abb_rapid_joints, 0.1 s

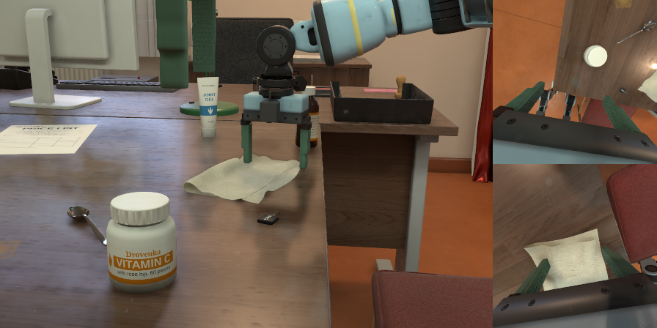R joints 123 84 -105 84 92 -76 104, 439 -610 14, -1 0 -100, -97 25 1, 98. L joints 138 0 -85 79 -77 98 -100, 482 -73 236, 0 0 -100, 0 -100 0, 110. Torso joints 304. Camera 378 409 283, 11 -96 -26, -99 -11 1
T_ROB_R: MoveAbsJ [123.4,84.1,-104.6,84.2,91.6,-75.7,104.4], vmax, fine, tool0;
T_ROB_R: g_MoveTo 98.4;
T_ROB_L: MoveAbsJ [138.3,-0.2,-84.6,78.5,-76.6,98.0,-99.6], vmax, fine, tool0;
T_ROB_L: g_MoveTo 110.0;
Set_torso [303.8];

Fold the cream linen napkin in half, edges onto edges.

T_ROB_R: MoveAbsJ [124.2,84.7,-103.7,85.0,91.5,-78.0,104.6], vmax, fine, tool0;
T_ROB_R: g_MoveTo 98.3;
T_ROB_L: MoveAbsJ [138.3,-0.1,-84.5,78.6,-76.6,98.0,-99.6], vmax, fine, tool0;
